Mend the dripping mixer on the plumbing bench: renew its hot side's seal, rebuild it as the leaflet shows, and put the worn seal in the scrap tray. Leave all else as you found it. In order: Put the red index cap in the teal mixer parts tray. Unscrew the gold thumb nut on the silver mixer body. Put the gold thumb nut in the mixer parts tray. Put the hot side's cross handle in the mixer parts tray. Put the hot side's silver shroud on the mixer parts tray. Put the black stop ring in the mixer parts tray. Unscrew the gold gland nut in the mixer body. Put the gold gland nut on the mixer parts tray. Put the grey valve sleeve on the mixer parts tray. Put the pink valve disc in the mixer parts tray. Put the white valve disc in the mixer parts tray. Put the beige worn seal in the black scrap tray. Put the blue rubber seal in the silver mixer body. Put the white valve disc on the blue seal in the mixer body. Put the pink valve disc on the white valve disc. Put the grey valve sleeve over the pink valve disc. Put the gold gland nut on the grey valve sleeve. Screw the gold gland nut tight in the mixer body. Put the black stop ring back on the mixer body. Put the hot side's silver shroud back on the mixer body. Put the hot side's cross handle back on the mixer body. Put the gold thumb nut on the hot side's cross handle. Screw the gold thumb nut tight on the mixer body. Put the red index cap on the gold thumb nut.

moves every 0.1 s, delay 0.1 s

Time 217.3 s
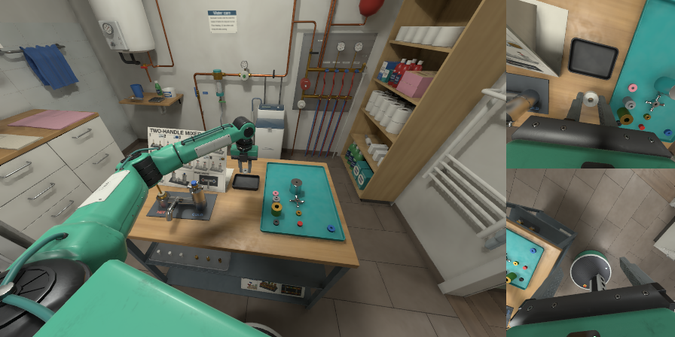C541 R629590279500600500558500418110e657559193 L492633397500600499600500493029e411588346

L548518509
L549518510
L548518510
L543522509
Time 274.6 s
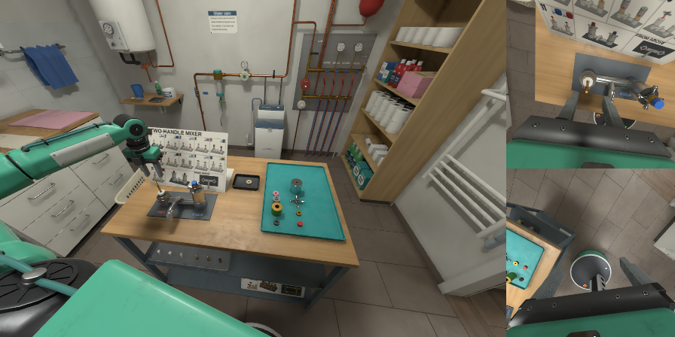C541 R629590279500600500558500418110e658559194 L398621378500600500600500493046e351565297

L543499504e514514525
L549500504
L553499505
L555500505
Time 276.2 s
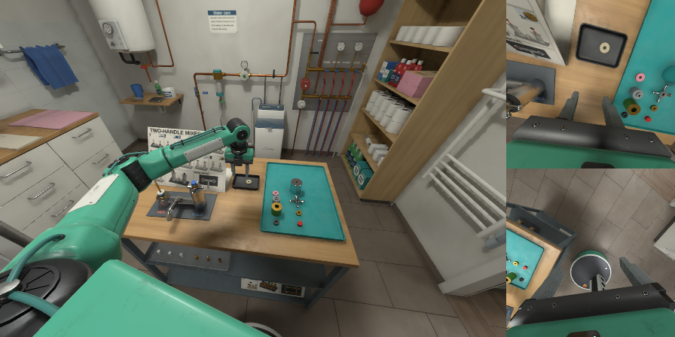C541 R629590279500600500558500418110e657559193 L487631387499600500600501493046e404590343

L551518505
L551517506
L550516506
L547518505
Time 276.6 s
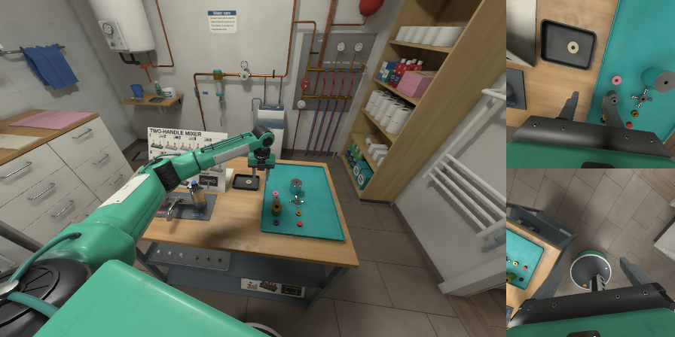C541 R629591279500600500558500418110e657559193 L509639390499600499600501493046e424594348

L541521503e542504502
L529526503
L517530502
L507530501
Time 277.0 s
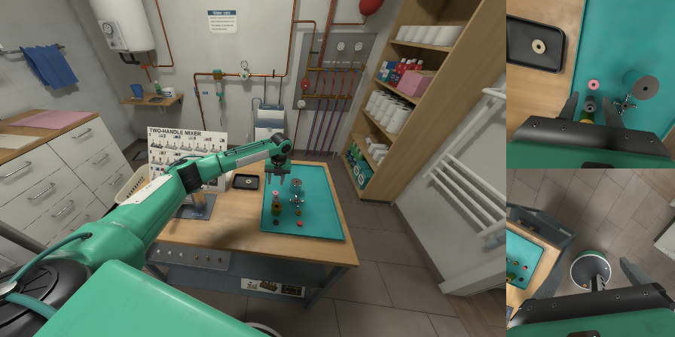C541 R629590279500600500558500418110e657559193 L525648392499600500600501493046e442596348

L501525500
L498517500
L498510500
L498506500
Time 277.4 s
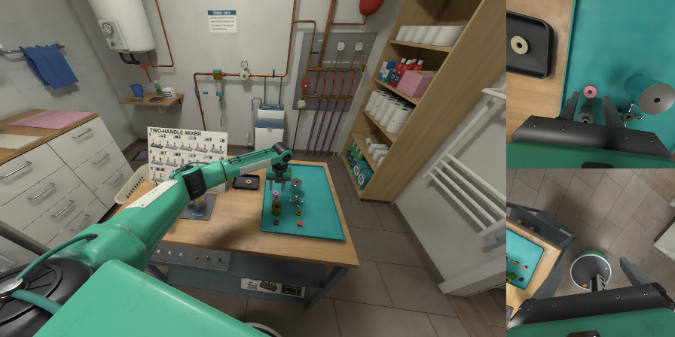C541 R629590279500600500558500418110e657559193 L526658392499600500600501493046e445601346

L499504499
L499503499
L499503499
L498503500
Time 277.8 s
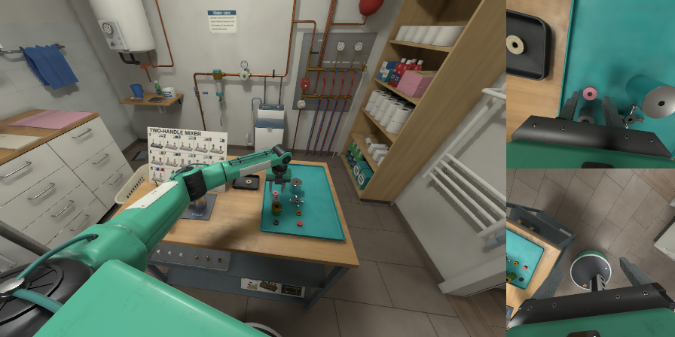C541 R629590279500600500558500418110e657559193 L526660392499600500600501493046e445602346

L498502500
hold
L499500499
hold
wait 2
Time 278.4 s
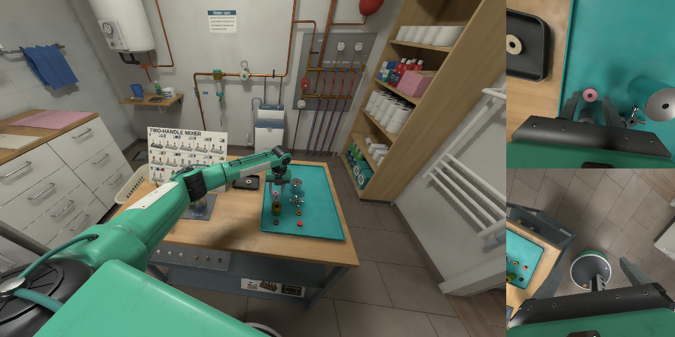C541 R629590279500600500558500418110e657559193 L526662392499600500600501493046e445602346

hold
L498499500
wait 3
L498502499
L498505500
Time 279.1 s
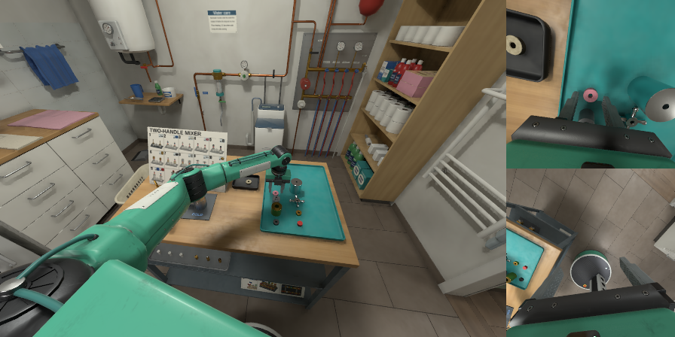C541 R629590279500600500558500418110e657559193 L526662392499600500600501493046e445602346

L498506500
L499506500
L499505499
L499504499
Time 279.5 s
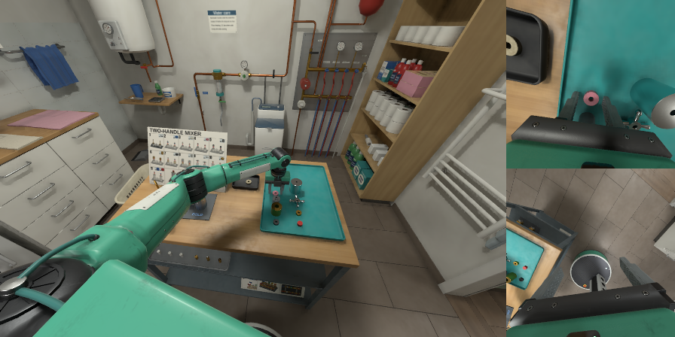C541 R629590279500600500558500418110e657559193 L526665392499600500600501493046e445603345

hold
hold
L499499499500500499494
hold
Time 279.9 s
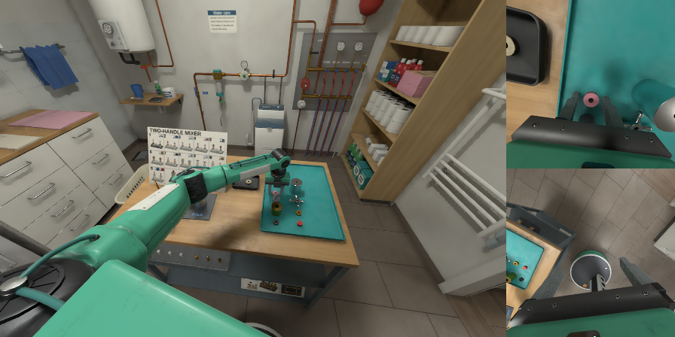C541 R629590279500600500558500418110e657559193 L526665392499600500600501493044e446604345

L498499500500500500494
hold
L499499499500500500494
hold
